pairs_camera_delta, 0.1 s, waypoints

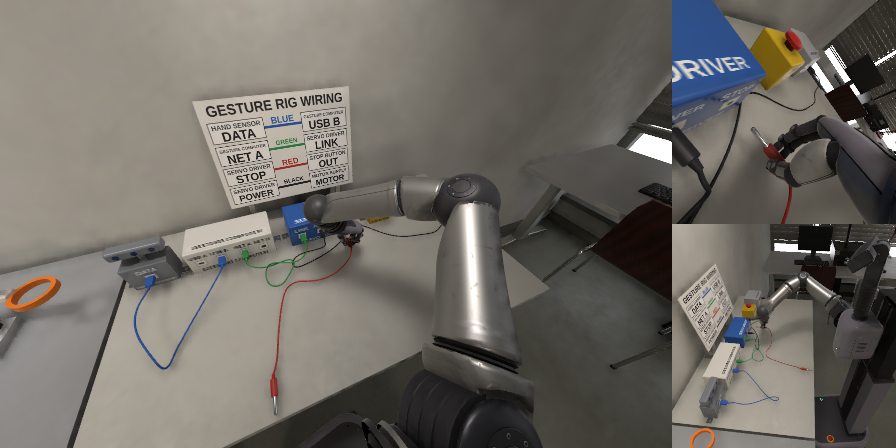R 38 55 679, -1 71 70, 90 -30 32, 9, tips 13 30 103, 19 52 105, 5 51 105, -8 36 47. Base. Camera 558, 0 -72 -69

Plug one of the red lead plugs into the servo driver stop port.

position x=-8 y=-19 z=+27 rotation rx=-1.2 ry=+1.2 rz=+0.3 grip=-8 thumb thumb_x=+0 thumb_y=+16 thumb_z=-6 index index_x=-1 index_y=-7 index_z=-2 middle middle_x=-1 middle_y=-8 middle_z=-3 ring ring_x=+0 ring_y=-1 ring_z=+0 | base forward=+0 left=+1 turn_left=+0.0
